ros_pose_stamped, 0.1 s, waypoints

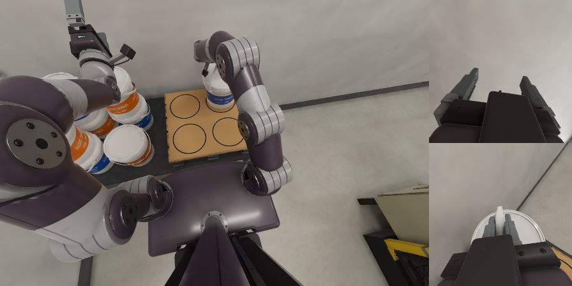R 673 -203 406, 57 -59 -57, -71 -70 1, 21. L 527 237 675, 96 10 25, -24 -10 97, 94. Base. Camera 0 -11 900, 39 -8 -92, -19 -98 0
right_pose: {position: {x: 0.6726, y: -0.2027, z: 0.4056}, orientation: {x: 0.818, y: -0.342, z: 0.426, w: 0.182}}
right_gripper: {position: 0.0212}
left_pose: {position: {x: 0.5267, y: 0.2374, z: 0.6752}, orientation: {x: 0.426, y: 0.440, z: 0.605, w: 0.509}}
left_gripper: {position: 0.0940}
base: {forward: 0.0000, left: 0.0000, turn_left: 0.000}

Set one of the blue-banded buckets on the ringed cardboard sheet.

right_pose: {position: {x: 0.6737, y: -0.2024, z: 0.3955}, orientation: {x: 0.820, y: -0.337, z: 0.426, w: 0.178}}
right_gripper: {position: 0.0000}
left_pose: {position: {x: 0.5262, y: 0.2377, z: 0.6754}, orientation: {x: 0.432, y: 0.440, z: 0.604, w: 0.505}}
base: {forward: 0.0004, left: -0.0007, turn_left: 0.000}
